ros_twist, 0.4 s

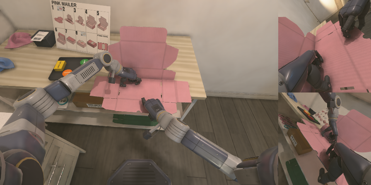R 407 -38 -7, 33 17 -93, 82 43 38, 33, tips 16 13 109, 15 80 111, 6 43 74, -10 40 66, -22 39 60. L 562 51 1, 1 -1 -100, -19 98 -1, 33, tips 15 -14 109, 15 -80 110, 6 -44 74, -10 -40 66, -21 -39 60. Base. Head 0 55. Camera 102 0 596, 57 0 -82, 0 -100 0

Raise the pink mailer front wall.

right_twist: {linear: {x: 0.075, y: -0.002, z: 0.118}, angular: {x: -0.11, y: 0.20, z: 0.00}}
right_gripper: {position: 0.033}
right_thumb: {thumb_x: 0.000, thumb_y: 0.000, thumb_z: 0.000}
right_index: {index_x: 0.000, index_y: 0.000, index_z: 0.000}
right_middle: {middle_x: 0.000, middle_y: 0.000, middle_z: 0.000}
right_ring: {ring_x: 0.000, ring_y: 0.000, ring_z: 0.000}
right_little: {little_x: 0.000, little_y: 0.000, little_z: 0.000}
left_twist: {linear: {x: 0.001, y: 0.000, z: -0.001}, angular: {x: 0.00, y: 0.00, z: 0.00}}
left_gripper: {position: 0.034}
left_thumb: {thumb_x: 0.000, thumb_y: 0.000, thumb_z: 0.000}
left_index: {index_x: 0.000, index_y: 0.000, index_z: 0.000}
left_middle: {middle_x: 0.000, middle_y: 0.000, middle_z: 0.000}
left_ring: {ring_x: 0.000, ring_y: 0.000, ring_z: 0.000}
left_little: {little_x: 0.000, little_y: 0.000, little_z: 0.000}
cmd_vel: {linear: {x: 0.000, y: 0.000}, angular: {z: 0.000}}
head: {pan: 0.00, tilt: 0.00}
